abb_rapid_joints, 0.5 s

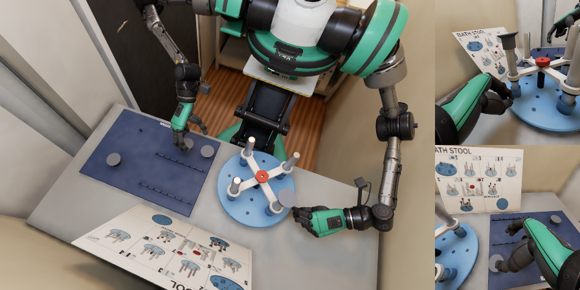R joints 69 80 -79 138 44 -54 103, 424 -168 147, 8 51 -86, 93 -34 -12, 70, tips 15 5 124, 24 90 125, 7 89 125, -10 41 66, -21 40 59. L joints 18 45 -9 89 101 -68 -36, 481 231 82, -13 -54 -83, -74 61 -28, 0, tips 16 -45 123, 23 -51 125, 6 -48 124, -10 -43 56, -22 -42 51. Torso joints 277. Base. Camera 715 36 804, -42 -17 -89, -43 90 2
T_ROB_R: MoveAbsJ [68.6,79.9,-79.3,137.7,43.5,-54.0,102.8], vmax, fine, tool0;
T_ROB_R: g_MoveTo 69.6;
T_ROB_R: Set_thumb [15.3,4.6,124.3];
T_ROB_R: Set_index [23.5,89.5,125.4];
T_ROB_R: Set_middle [6.8,88.9,125.2];
T_ROB_R: Set_ring [-9.9,40.5,66.2];
T_ROB_R: Set_little [-21.5,39.6,59.1];
T_ROB_L: MoveAbsJ [17.7,44.5,-9.3,89.0,100.9,-68.2,-36.4], vmax, fine, tool0;
T_ROB_L: g_MoveTo 0.0;
T_ROB_L: Set_thumb [15.9,-44.8,123.0];
T_ROB_L: Set_index [23.2,-51.4,125.0];
T_ROB_L: Set_middle [6.1,-47.6,123.6];
T_ROB_L: Set_ring [-10.1,-42.6,55.8];
T_ROB_L: Set_little [-21.7,-41.6,50.8];
Set_torso [277.3];
Set_base [0.0,0.0,0.0];

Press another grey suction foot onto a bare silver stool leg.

T_ROB_R: MoveAbsJ [57.8,92.8,-86.3,138.4,16.6,-40.2,116.6], vmax, fine, tool0;
T_ROB_R: g_MoveTo 69.8;
T_ROB_R: Set_thumb [15.1,4.6,124.2];
T_ROB_R: Set_index [23.6,89.8,125.2];
T_ROB_R: Set_middle [6.7,88.9,125.2];
T_ROB_R: Set_ring [-9.9,40.5,65.9];
T_ROB_R: Set_little [-21.3,39.6,58.8];
T_ROB_L: MoveAbsJ [17.8,44.5,-9.3,88.9,100.8,-68.2,-36.4], vmax, fine, tool0;
T_ROB_L: Set_thumb [17.5,-60.3,115.8];
T_ROB_L: Set_index [20.9,-42.3,121.0];
T_ROB_L: Set_middle [5.3,-42.0,120.8];
T_ROB_L: Set_ring [-10.5,-42.1,55.8];
T_ROB_L: Set_little [-21.3,-41.4,51.1];
Set_base [0.1,0.1,0.0];
